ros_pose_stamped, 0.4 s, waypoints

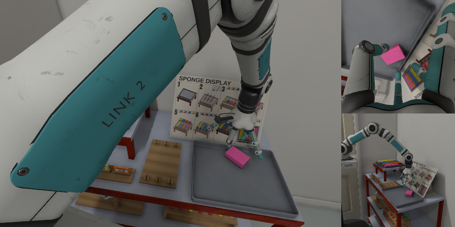R 614 -288 118, -1 -1 -100, 93 -38 -1, 73, tips 0 -45 147, 111 -36 131, 26 36 147, -26 36 147, -111 -36 131. Base. Camera 99 -156 596, 76 20 -62, 29 -96 5
pose: {position: {x: 0.6141, y: -0.2879, z: 0.1178}, orientation: {x: 0.830, y: 0.557, z: -0.006, w: 0.001}}
gripper: {position: 0.0733}
thumb: {thumb_x: 0.0000, thumb_y: -0.0446, thumb_z: 0.1470}
index: {index_x: 0.1113, index_y: -0.0363, index_z: 0.1306}
middle: {middle_x: 0.0263, middle_y: 0.0362, middle_z: 0.1472}
ring: {ring_x: -0.0262, ring_y: 0.0362, ring_z: 0.1471}
little: {little_x: -0.1114, little_y: -0.0361, little_z: 0.1306}
base: {forward: 0.0000, left: 0.0000, turn_left: 0.000}

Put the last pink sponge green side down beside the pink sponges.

pose: {position: {x: 0.6148, y: -0.3258, z: 0.0848}, orientation: {x: 0.871, y: 0.491, z: -0.008, w: 0.003}}
gripper: {position: 0.0735}
thumb: {thumb_x: 0.0000, thumb_y: -0.0443, thumb_z: 0.1469}
index: {index_x: 0.1133, index_y: -0.0369, index_z: 0.1285}
middle: {middle_x: 0.0259, middle_y: 0.0359, middle_z: 0.1471}
ring: {ring_x: -0.0261, ring_y: 0.0358, ring_z: 0.1470}
little: {little_x: -0.1134, little_y: -0.0372, little_z: 0.1285}
base: {forward: 0.0001, left: 0.0001, turn_left: 0.000}
